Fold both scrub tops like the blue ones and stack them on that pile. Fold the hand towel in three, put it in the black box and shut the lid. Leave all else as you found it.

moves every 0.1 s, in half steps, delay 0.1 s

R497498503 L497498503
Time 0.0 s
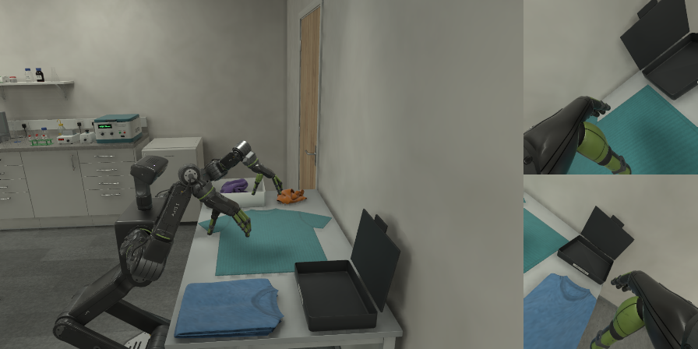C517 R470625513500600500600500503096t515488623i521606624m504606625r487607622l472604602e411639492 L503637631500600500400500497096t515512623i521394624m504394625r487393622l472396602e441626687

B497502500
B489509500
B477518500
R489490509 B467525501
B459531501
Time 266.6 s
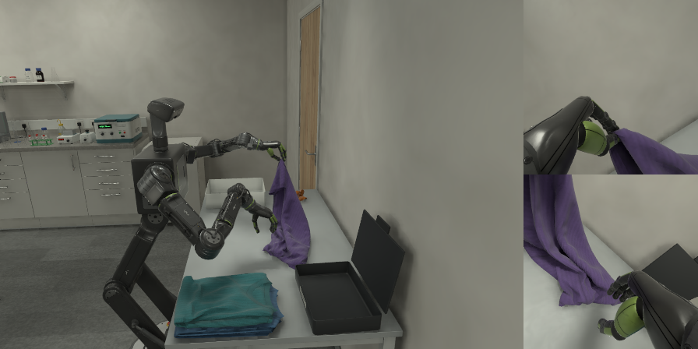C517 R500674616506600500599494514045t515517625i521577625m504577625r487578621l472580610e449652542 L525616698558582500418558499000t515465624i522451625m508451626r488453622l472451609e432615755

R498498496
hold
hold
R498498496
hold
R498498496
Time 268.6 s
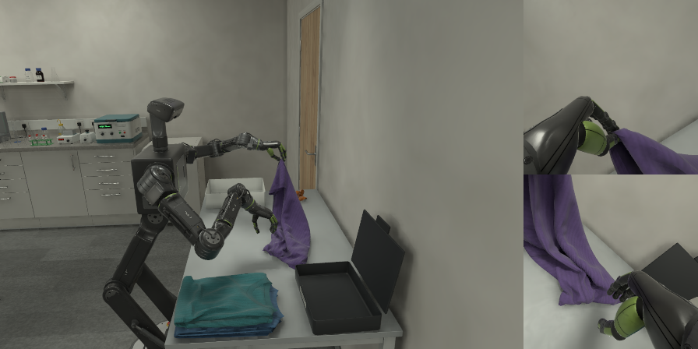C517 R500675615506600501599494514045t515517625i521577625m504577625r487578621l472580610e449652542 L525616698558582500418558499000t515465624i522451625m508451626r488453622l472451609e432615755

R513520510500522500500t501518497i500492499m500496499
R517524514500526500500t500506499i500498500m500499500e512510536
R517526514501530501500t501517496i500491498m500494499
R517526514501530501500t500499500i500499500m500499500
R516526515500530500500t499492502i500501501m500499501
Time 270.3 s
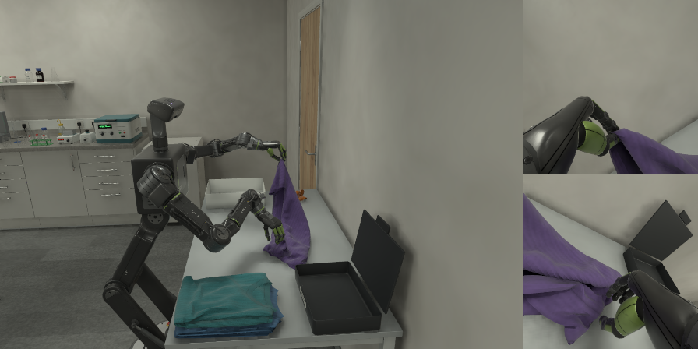C517 R510691624503600499591496459035t515522624i521572626m504573625r487573622l472575610e453659567 L525616698558582500418558499000t515465624i522451625m508451626r488453622l472451609e432615755

R497514500
R497524500
R496530499
R496532499503498500500
R499530499e496504496
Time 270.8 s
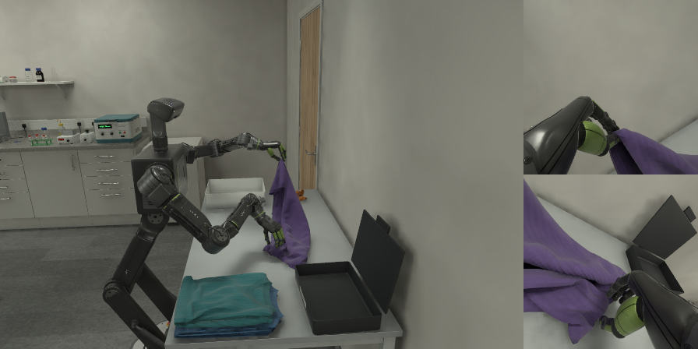C517 R510697625503600499591497459035t515522624i521572626m504573625r487573622l472575610e451661567 L525616698558582500418558499000t515465624i522451625m508451626r488453622l472451609e432615755

R499530499
R499528499
R496526499
R497518497
R499508499
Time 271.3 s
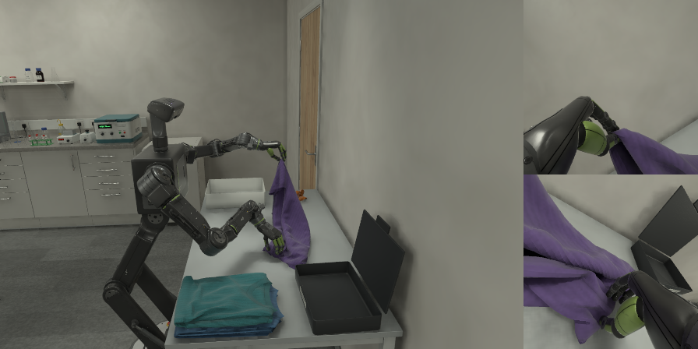C517 R510705625503600500591497460035t515522624i521572626m504573625r487573622l472575610e449663567 L525616698558582500418558499000t515465624i522451625m508451626r488453622l472451609e432615755

hold
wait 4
R497500497
hold
R500500497
hold
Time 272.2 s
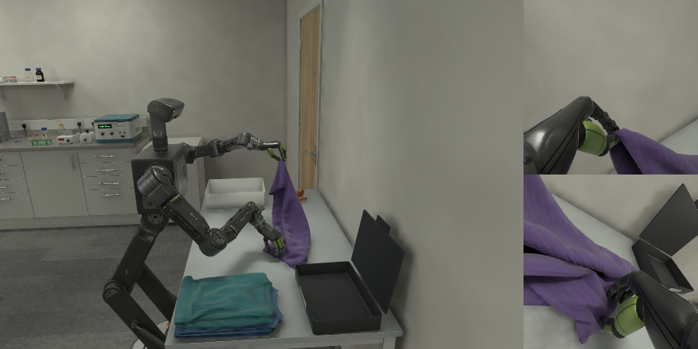C517 R510706625503600500591497460035t515522624i521572626m504573625r487573622l472575610e448663567 L525616698558582500418558499000t515465624i522451625m508451626r488453622l472451609e432615755

R499498499
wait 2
Rt500505500i500495500m500496500r500497500l500498500
Rt500506500i500494500m500495500r500495500l500496500
Ri500494500m500495500
Rt500505500i500494500m500495500r500495500l500496500
Rt500504500i500494500m500495500r500495500l500495500
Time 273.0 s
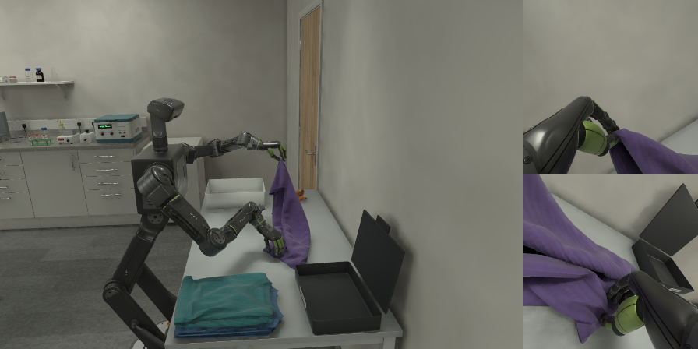C517 R510706625503600500591497460026t515527625i521567626m504568625r487569622l472572610e448663567 L525616698558582500418558499000t515465624i522451625m508451626r488453622l472451609e432615755

Rt500504500i500494500m500495500r500495500l500494500
Rt500504500i500493500m500495500r500495500l500494500
Rt500505500i500493500m500495500r500495500l500494500
Rt500505500i500493500m500495500r500495500l500494500
Rt500505500i500493499m500494500r500495500l501493500
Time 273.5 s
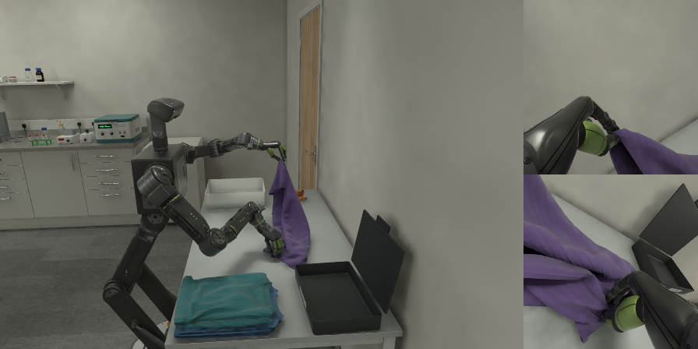C517 R510706625503600500591497460012t515533625i521558626m504561626r487562622l472564610e448663567 L525616698558582500418558499000t515465624i522451625m508451626r488453622l472451609e432615755

Rt500505500i500492499m500494500r500495500l501493499
Rt500506500i500493499m500494500r500495500l500493499
Rt500507499i500493498m500494499r500495500l500494500
Rt500509499m500494499r500495500l500495500
Rt500506499i499497499m500494499r500495500l500495500
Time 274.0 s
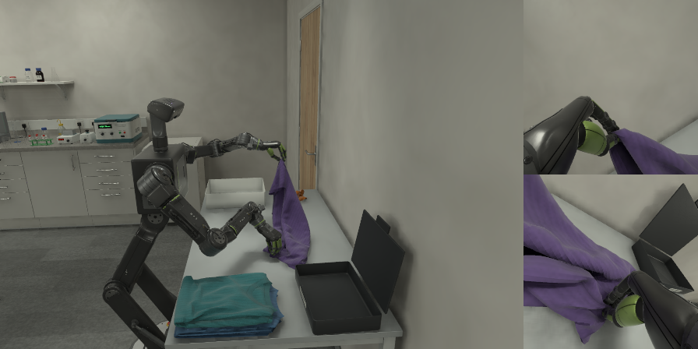C517 R510706625503600500591497460001t515536626i522551626m504553626r487554622l472554609e448663567 L525616698558582500418558499000t515465624i522451625m508451626r488453622l472451609e432615755

Rt501508498i499496499m500499499r500494500
Rt502520493i498490496m500496497
Rt504533486i498483492m500492495
Rt506543476i497475487m501488493
Rt506543476
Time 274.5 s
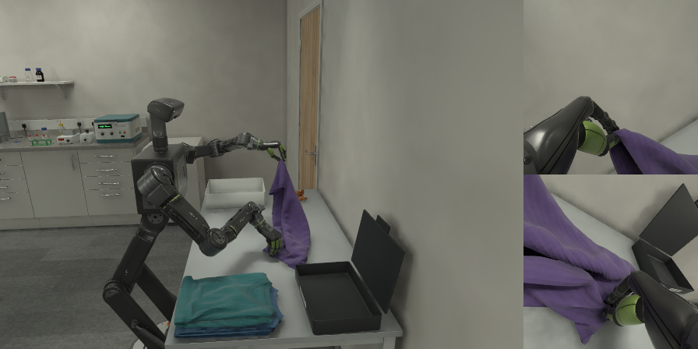C517 R510706625503600500591497460000t514537626i521551626m504552626r487547622l472549609e448663567 L525616698558582500418558499000t515465624i522451625m508451626r488453622l472451609e432615755

hold
hold
hold
R497488497499496499500
R496476496499492499500
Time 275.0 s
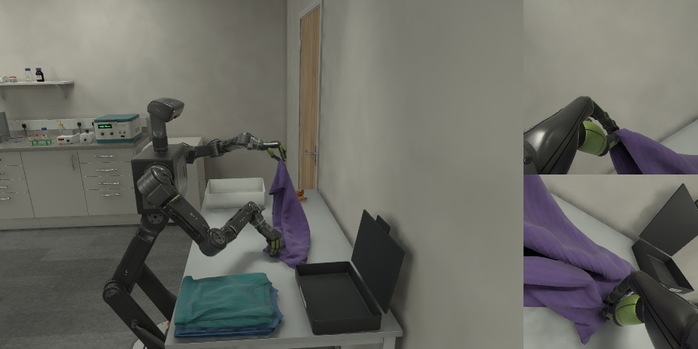C517 R510706625503600500592497460000t515538625i522551626m506552626r487547622l472549609e448663567 L525616698558582500418558499000t515465624i522451625m508451626r488453622l472451609e432615755

R493462493499488499500
R491452492500486497500
R493448493498484496500
R493450493498484496500
R490450493498482496500
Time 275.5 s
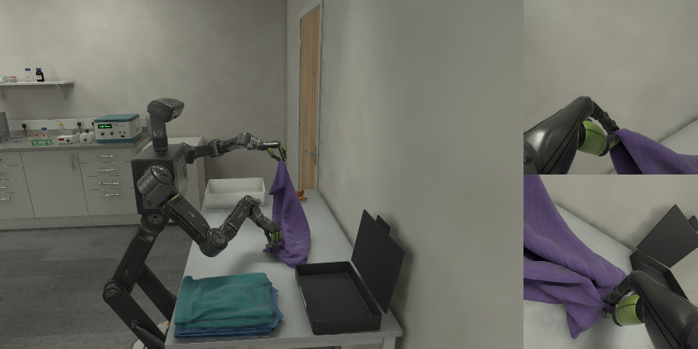C517 R509695623506600499596494472000t515538625i522551626m506552626r487547622l472549609e450661562 L525616698558582500418558499000t515465624i522451625m508451626r488453622l472451609e432615755

R490450490498482493500e511480471
R490448490500480492500
R488450492498478493500
R490448490498478493500
R490452490500480492500
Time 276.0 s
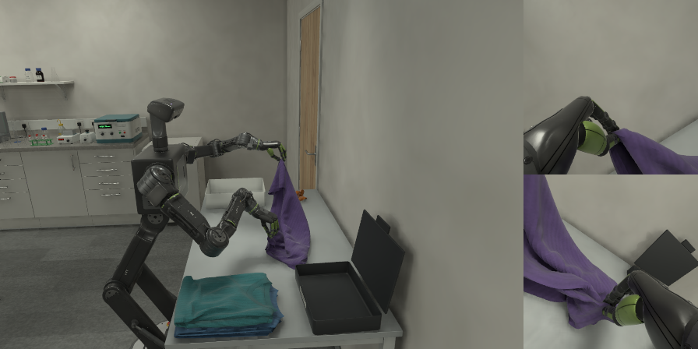C517 R506681622513599499599487490000t515538625i522551626m506552626r487547622l472549609e452656554 L525616698558582500418558499000t515465624i522451625m508451626r488453622l472451609e432615755

R491460492501484493500
R493470493500488494500
R496482496
R497492497500498500500
hold
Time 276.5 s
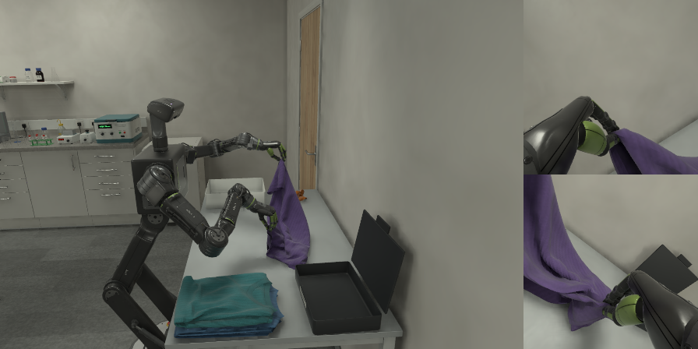C517 R505674620518598500598482501000t515538625i522551626m506552626r487547622l472549609e452653549 L525616698558582500418558499000t515465624i522451625m508451626r488453622l472451609e432615755

hold
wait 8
R498486490500498497500 L496492496
R498470482 L496484496
R499450475501496493500e505474474 L494476495
R499438469501494493500 L493474493
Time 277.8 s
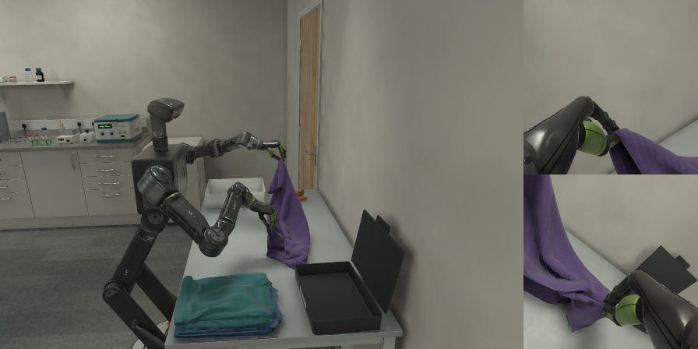C517 R505671619518598500598482502000t515538625i522551626m506552626r487547622l472549609e452652547 L525615698558582500418558499000t515465624i522451625m508451626r488453622l472451609e432615755

R500434465503494491500 L491472495500500497500
R499436463500494492500 L491470497
R499434463500494492500 L491468497
R499432466501494493500 L491468495501500499500e506486500
R498434468503494491500e499466469 L490468493e507484498
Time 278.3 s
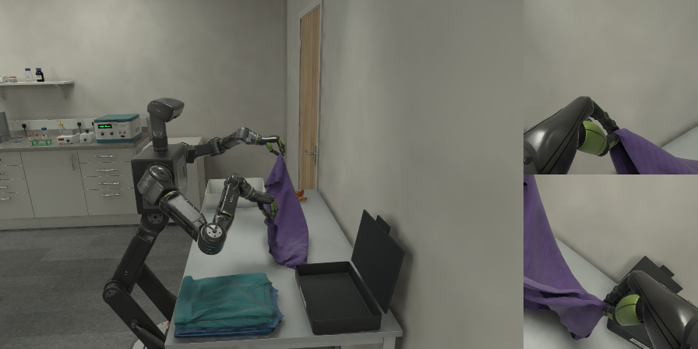C517 R506654610526597502596474507000t515538625i522551626m506552626r487547622l472549609e452644538 L524608697559581500419559498000t515465624i522451625m508451626r488453622l472451609e433612755

R498434468501494490500 L490468493500500497500e507486496
R499430466501494490500 L490464493
R498434468501496493500 L489466495500500497500
R499434469501494493500 L489464495
R502434469501494490500 L489466495501500499500
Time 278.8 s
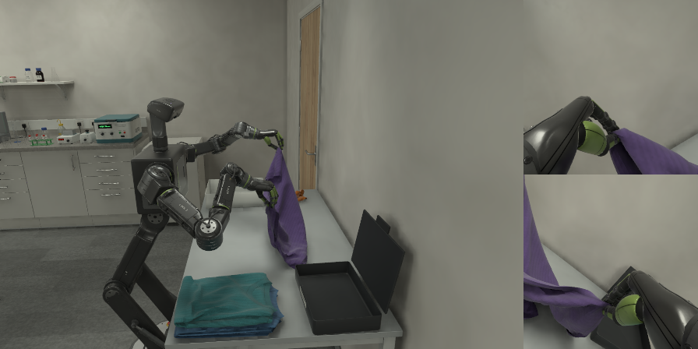C517 R506637602533594505594466511000t515539625i522551626m506552626r487547622l472549609e451635530 L522600696560580500420560499000t515465624i522451625m508451626r488453622l472451609e434609754

R502434466501496490500 L490464496500500497500
R501436467501498490500 L490464496500500497500
R501436467501500490500 L489460497501500496500
R501434467501500490500 L489460497
R502432469503498491500 L489460495500500497500
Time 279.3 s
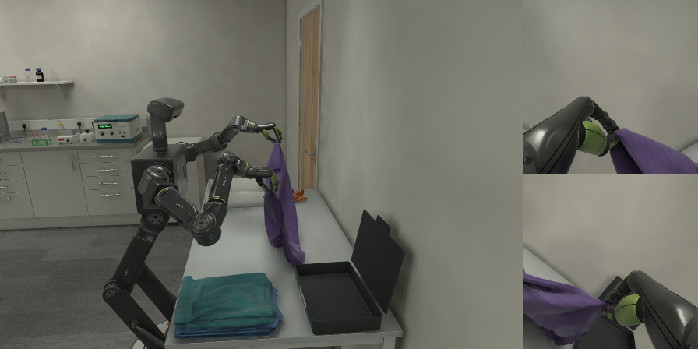C517 R507620593541591507590458514000t515539625i522551626m506552626r487547622l472549609e449628524 L520591695562578501422562499000t515465624i522451625m508451626r488453622l472451609e436605753

R503432467503498491500 L489462495
R503434467501498490500 L490460496500500497500
R503434470501500490500 L489458497500500497500
R502432472501500490500 L489456497501500496500
R499432475503498491500 L487456499
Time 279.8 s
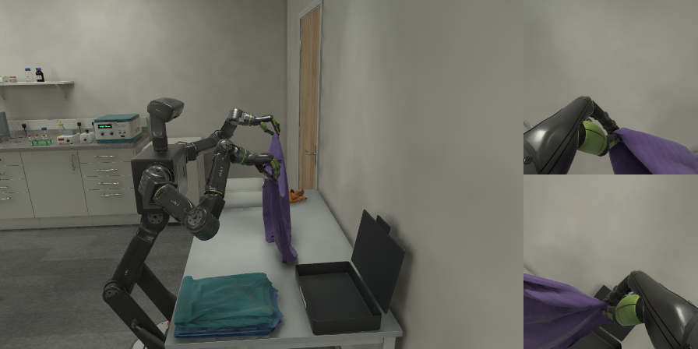C517 R509602585549587509586451514000t515539625i522551626m506552626r487547622l472549609e448621520 L518581694564577500423564499000t515465624i522451625m508451626r488453622l472451609e438601752

R501432476503498491500 L487456499500500497500
R502430477501498490500e500468494 L489456497500500497500e505474491
R502428477503498489500 L490454496500500497500
R502430480503500489500 L490452496500500497500
R501430484501500490500 L491452497500500494500
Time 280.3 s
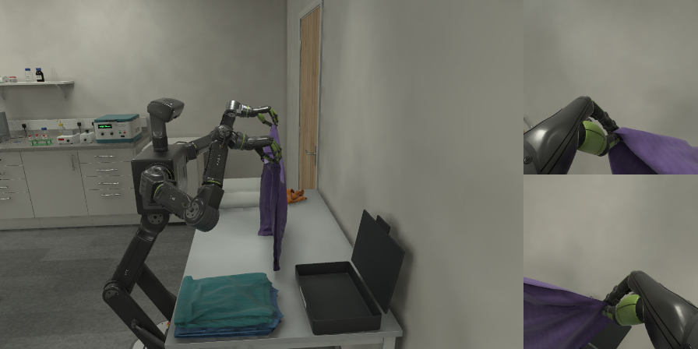C517 R511583579556582511581443515000t515539625i522551626m506552626r487547622l472549609e448612519 L515569694566575501425566499000t515465624i522451625m508451626r488453622l472451609e440596750

R502428486501500490500 L493452499500500494500
R501428487503500489500 L493452499500500494500
R503428489503500489500 L491450497500500494500
R501428487503500489500 L491450497500500494500
R498428490503500489500 L490448499500500494500
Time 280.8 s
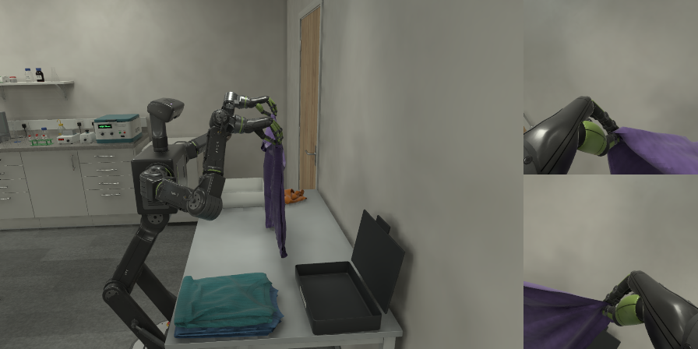C517 R512564575563577513575436514000t515539625i522552626m506552626r487547622l472549609e451604521 L514557693569572501428569499000t515465624i522451625m508451626r488453622l472451609e443590746

R497428492503500489500 L490448496501500493500
R498428493501500490500 L491448497
R500428494501500490500 L494446497500500494500
R500430494503502489500 L493446499500500494500
R498442496501502490500 L493456499
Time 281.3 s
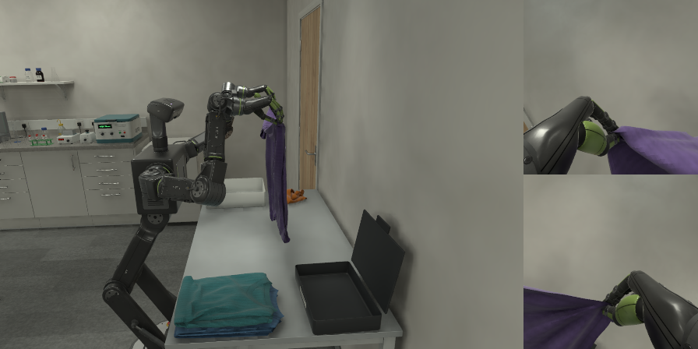C517 R513545573569571514569429513000t515539625i522552626m506552626r487547622l472549609e454594526 L513543693572569501431572499000t515465624i522451625m508451626r488453622l472451609e445583742

R499456499501500493500 L493468499501500496500
R497476500 L493482499
R497490500
hold
hold
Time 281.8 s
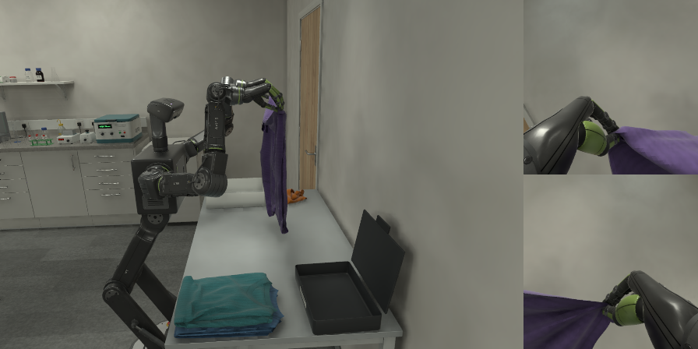C517 R513536572573567514566426512000t515539625i522552626m506552626r487547622l472549609e455589528 L512536692574567501433574499000t515465624i522451625m508451626r488453622l472451609e446580740

hold
hold
R494498500
R494498503
hold
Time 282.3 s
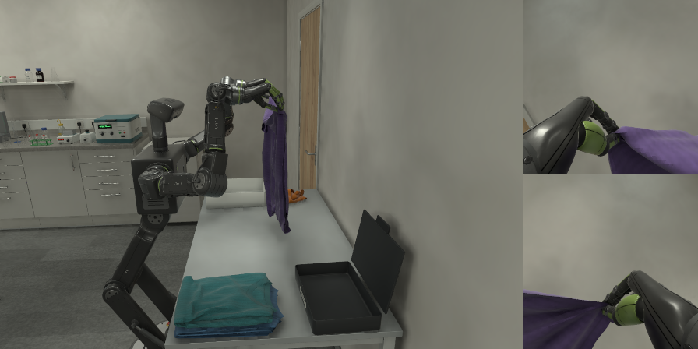C517 R513536572573567514566426512000t515539625i522552626m506552626r487547622l472549609e455589528 L512536692574567501433574499000t515465624i522451625m508451626r488453622l472451609e446580740

hold
hold
L497496500
R496496499
hold
L497498500
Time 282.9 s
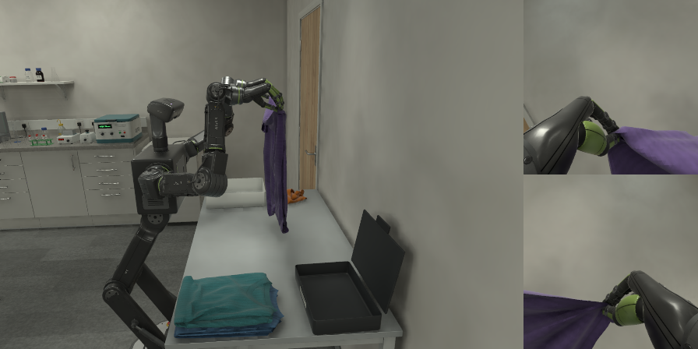C517 R513536573573567514566426512000t515539625i522552626m506552626r487547622l472549609e455589528 L512536692574567501433574499000t515465624i522451625m508451626r488453622l472451609e446580740

R497498500
hold
hold
hold
hold
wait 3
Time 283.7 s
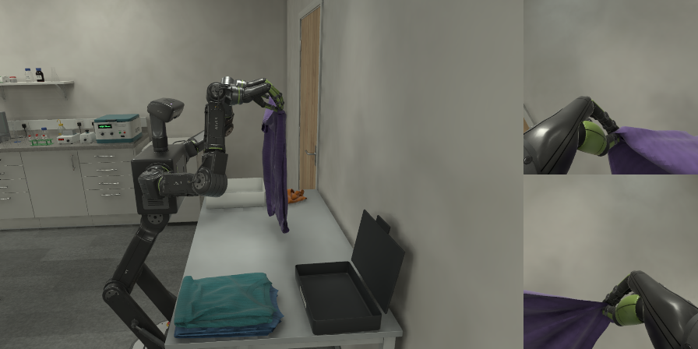C517 R513536573573567514566426512000t515539625i522552626m506552626r487547622l472549609e455589528 L512536692574567501433574499000t515465624i522451625m508451626r488453622l472451609e446580740

hold
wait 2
R494498500 L494498500
R487500496 L486498503e492496506
R477502492 L478498506
R466502490 L465500511
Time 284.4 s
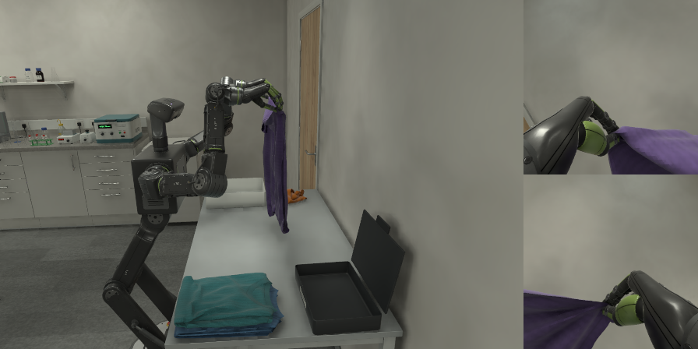C517 R512536572573567514566426512000t515539625i522552626m506552626r487547622l472549609e455589528 L511536693574567501433574499000t515465624i522451625m508451626r488453622l472451609e445580741

R457502487 L455502513
R454504484 L452502515
R453506483 L452502515499500501500
R453506486 L454504514
R456506488 L455504515
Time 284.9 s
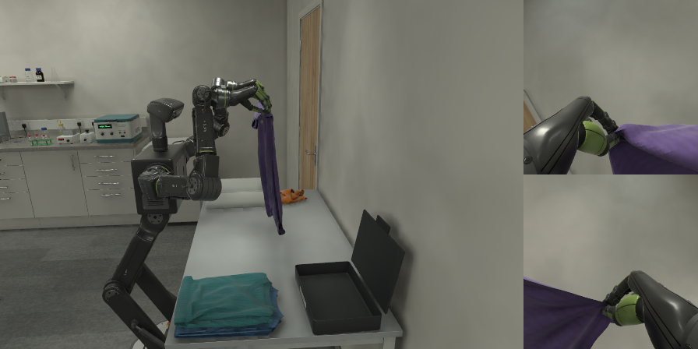C517 R501538568573567514566425512000t515539625i522552626m506552626r487547622l472549609e451591523 L500537696574567500433574499000t515465624i522451625m508451626r488453622l472451609e440581745

R464504491 L464504512
R473502494 L472502509
R484498496 L485500505
hold
hold
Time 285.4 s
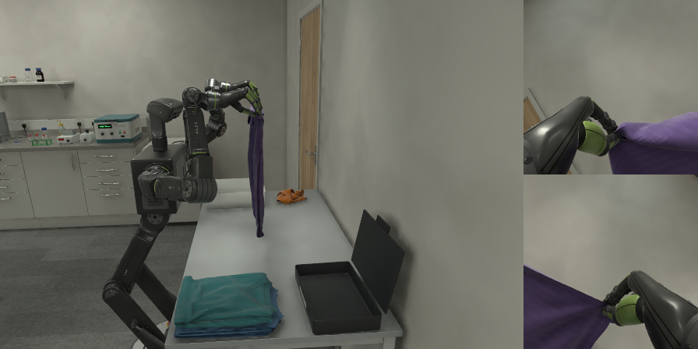C517 R494539566573567514566426512000t515539625i522552626m506552626r487547622l472549609e448591520 L493539699574567500433574499000t515465624i522451625m508451626r488453622l472451609e437582749

hold
hold
B499501500
B493503500
B483508500
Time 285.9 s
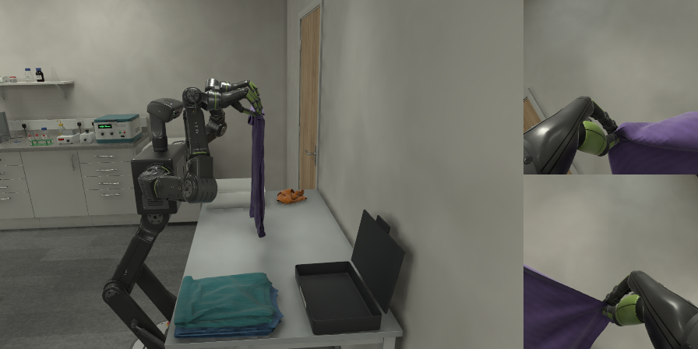C517 R494539566573567514566426512000t515539625i522552626m506552626r487547622l472549609e448591520 L493539699574567501433574499000t515465624i522451625m508451626r488453622l472451609e436582749

R489496503499500499500 B472513500
B462517500
B454520500
B448523500
B443526500
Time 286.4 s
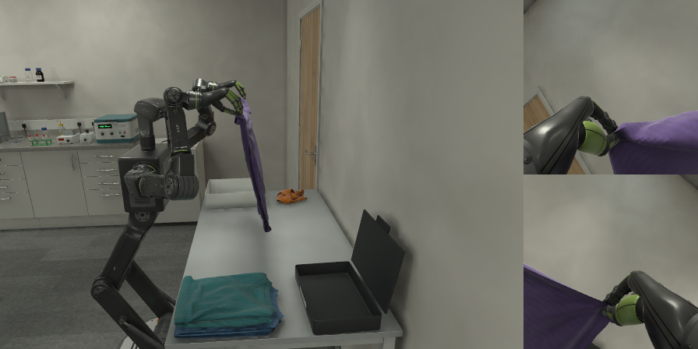C517 R474539575573567514566425512000t515539625i522552626m506552626r487547622l472549609e432591527 L473538707574567500433574499000t515465624i522451625m508451626r488453622l472451609e420582756

B440527500
B439527500
B440527500
B442526500
B446524500
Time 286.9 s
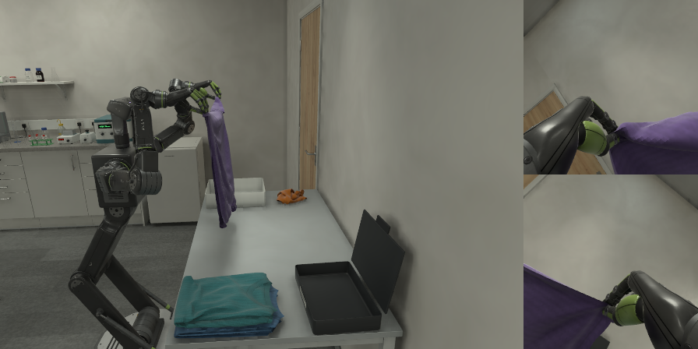C517 R442539589573567514566426512000t515539625i522552626m506552626r487547622l472549609e400591541 L441538721574567500433574499000t515465624i522451625m508451626r488453622l472451609e388582769

B452522500
B460519499
B468514499
B478510500
B488505501
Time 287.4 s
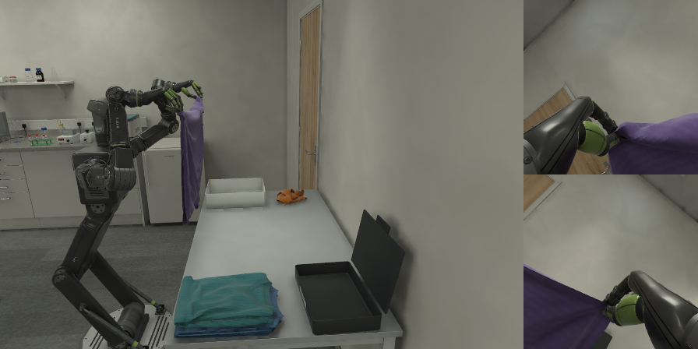C517 R419539599573567514566425512000t515539625i522552626m506552626r487547622l472549609e375591552 L418538732574567500433574499000t515465624i522451625m508451626r488453622l472451609e364582780

hold
hold
hold
hold
hold
